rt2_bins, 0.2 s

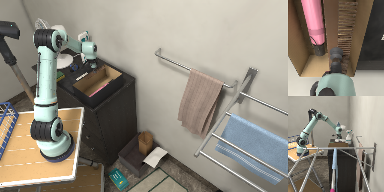R 438 476 156, 0 0 -100, -85 52 0, 0. Camera 673 -676 1068, 7 69 -72, 99 -10 -1

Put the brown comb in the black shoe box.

0 128 128 112 128 128 128 255
